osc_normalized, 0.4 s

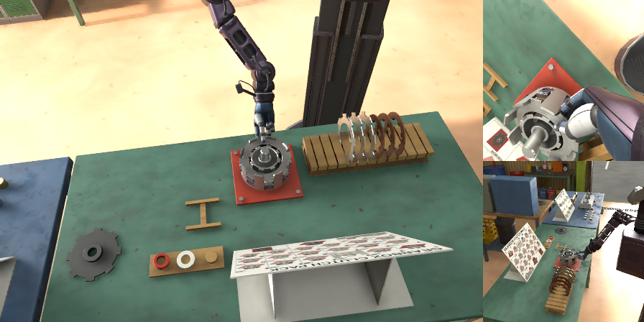R 507 -235 91, 93 29 -20, -16 -16 -97, 0, tips 13 34 104, 21 46 106, 6 43 105, -9 36 47, -18 35 43. Base. Camera 1153 -117 912, -56 -17 -81, -20 98 -6

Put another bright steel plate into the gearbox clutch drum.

[-0.008, -0.008, -0.002, 0.000, 0.000, 0.000, 0.89, 0.013, -0.148, 0.056, 0.009, 0.070, 0.014, 0.014, 0.085, 0.033, 0.000, 0.000, 0.000, 0.000, 0.000, 0.000, 0.000, 0.000, 0.000]
